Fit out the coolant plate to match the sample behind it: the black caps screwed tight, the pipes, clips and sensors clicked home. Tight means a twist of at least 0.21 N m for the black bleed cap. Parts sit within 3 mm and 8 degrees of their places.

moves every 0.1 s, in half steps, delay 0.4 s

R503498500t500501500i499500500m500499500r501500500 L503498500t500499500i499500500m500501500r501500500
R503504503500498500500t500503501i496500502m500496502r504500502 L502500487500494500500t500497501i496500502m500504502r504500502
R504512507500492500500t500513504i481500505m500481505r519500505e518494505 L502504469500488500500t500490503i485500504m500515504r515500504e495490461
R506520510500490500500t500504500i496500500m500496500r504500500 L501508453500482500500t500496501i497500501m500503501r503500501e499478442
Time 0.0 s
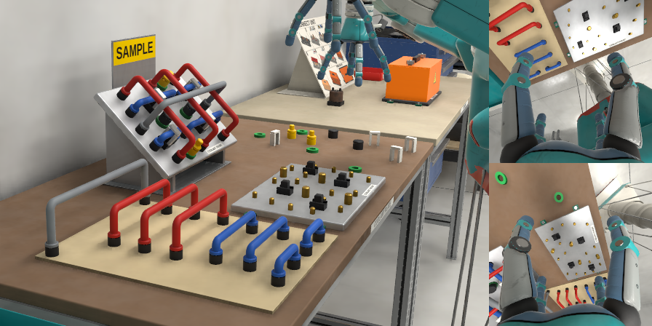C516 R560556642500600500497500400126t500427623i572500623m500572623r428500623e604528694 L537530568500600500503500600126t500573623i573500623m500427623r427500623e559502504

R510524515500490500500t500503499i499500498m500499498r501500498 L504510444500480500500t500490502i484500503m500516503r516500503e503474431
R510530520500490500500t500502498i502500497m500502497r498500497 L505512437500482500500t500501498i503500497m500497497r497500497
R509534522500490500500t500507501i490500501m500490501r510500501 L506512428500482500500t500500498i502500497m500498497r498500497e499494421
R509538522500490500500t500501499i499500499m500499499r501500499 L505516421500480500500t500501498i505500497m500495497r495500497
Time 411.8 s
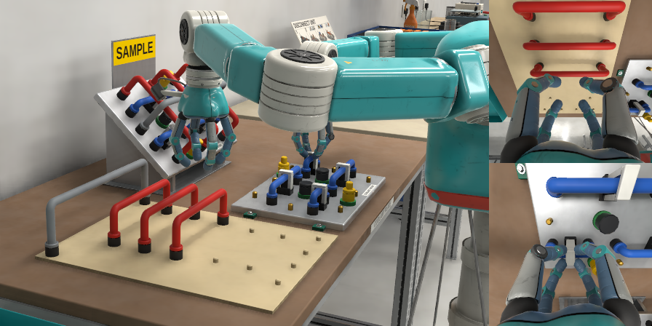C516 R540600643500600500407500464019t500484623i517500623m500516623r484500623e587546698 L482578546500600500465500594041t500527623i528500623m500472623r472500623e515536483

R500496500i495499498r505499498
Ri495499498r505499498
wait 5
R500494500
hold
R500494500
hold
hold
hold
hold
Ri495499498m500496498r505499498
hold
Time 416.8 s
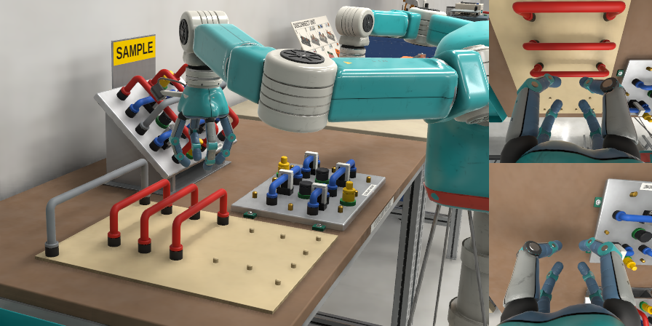C516 R566582673499600500409499458039t500474623i526500624m500526623r474500623e625532720 L482578546500600500465500594041t500527623i528500623m500472623r472500623e515536483

R543488545500492500500
R535490536500492500500
R524492524501492499500
R515494514501492499500
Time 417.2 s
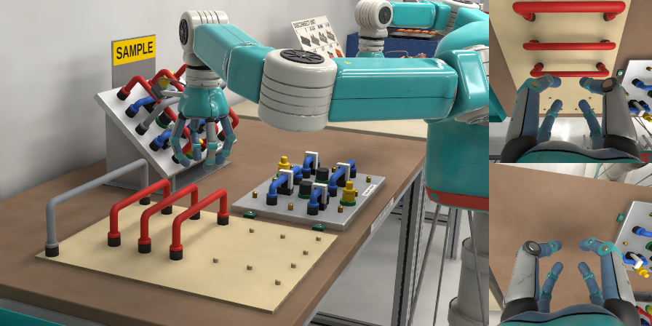C516 R579578687500600500412500452040t500474623i526500624m500527623r474500623e645526722 L482578546500600500465500594041t500527623i528500623m500472623r472500623e515536483

R508496506
R504498502500498500500
hold
hold
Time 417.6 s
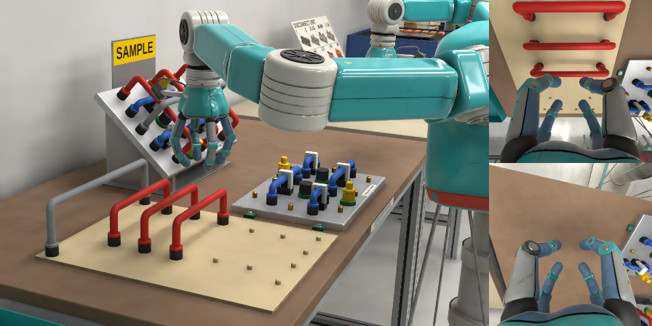C516 R585577693500600500415500448041t500473623i527500624m500527623r473500623e652523721 L482578546500600500465500594041t500527623i528500623m500472623r472500623e515536483

L501520499
L500546500
L500564500
L501568499
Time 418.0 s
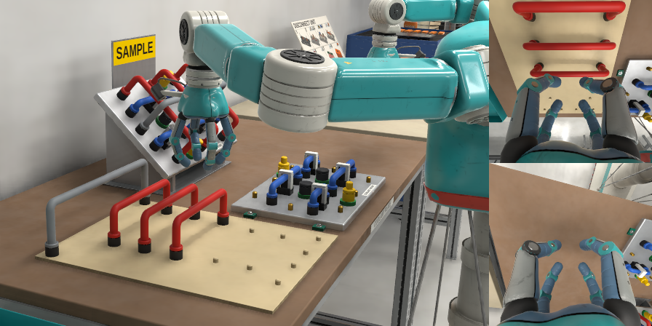C516 R586577694500600500416500446041t500473623i527500624m500527623r473500623e654523720 L482578546500600500465500594041t500527623i528500623m500472623r472500623e515536483

L503556497
L502538496
L500520497
hold
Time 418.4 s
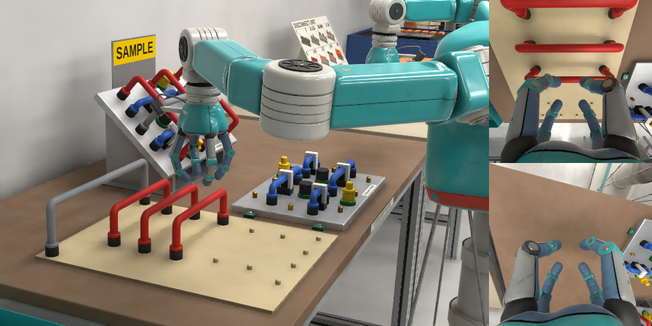C516 R586577694500600500416500446041t500473623i527500624m500527623r473500623e654523721 L482589546500600500465500594041t500527623i528500623m500472623r472500623e516542482

hold
hold
L500500500
L497502500t500496500i496500500m500504500r504500500
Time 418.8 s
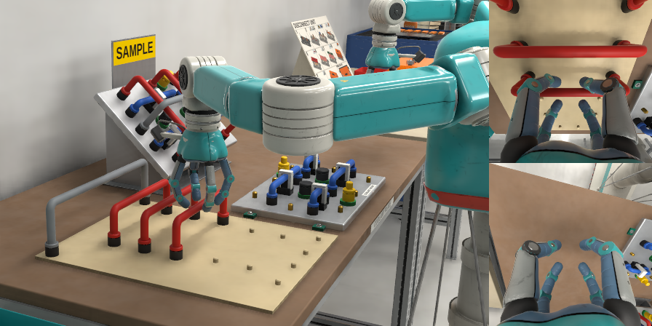C516 R586577694500600500416500446041t500473623i527500624m500527623r473500623e654523721 L482597546500600500465500594041t500527623i528500623m500472623r472500623e516544482

Lt500488500i488500500m500512500r511500500
L500498500t500488500i488500500m500512500r511500500
Lt500490500i488500500m500512500r512500500
Lt500493497i489500495m500511495r511500496
Lt500484490i478500486m500524485r523500486
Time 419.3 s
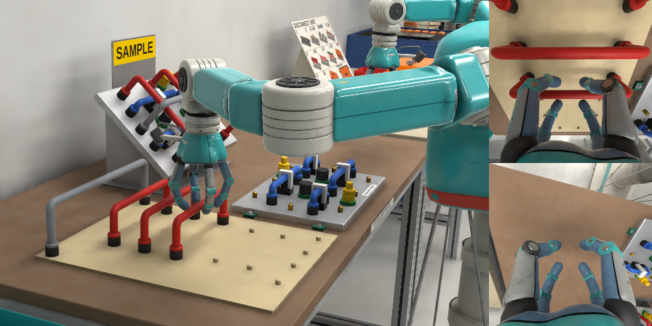C516 R586577694500600500416500446041t500473623i527500624m500527623r473500623e653523721 L482598546500600500465500594040t500527623i527500623m500473623r473500623e516545482

Lt500476483i468500475m500533474r532500475
Lt500479486i472500479m500530478r529500479
Lt500478485i470500477m500532476r531500477
Lt500477484i469500476m500532475r531500476
